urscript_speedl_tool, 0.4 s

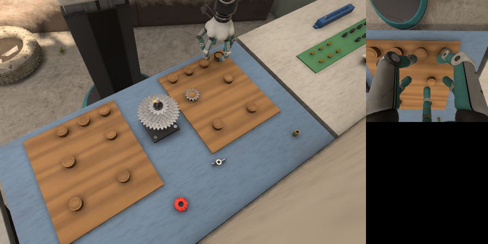R 159 671 690, -1 100 -1, 94 0 -35, 77, tips 0 -46 147, 44 -15 146, 27 38 146, -27 38 147, -44 -14 147. Base. Camera 770, 4 88 47, 100 -5 0

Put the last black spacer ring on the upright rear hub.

speedl(in_tool([0.130, 0.035, 0.088, 0.00, 0.00, 0.02]), a=5)
rq_move(131)
set_thumb([0.000, 0.000, 0.000])
set_index([0.000, 0.000, 0.000])
set_middle([0.000, 0.000, 0.000])
set_ring([0.000, 0.000, 0.000])
set_little([0.000, 0.000, 0.000])
set_base([0.000, 0.000, 0.000])
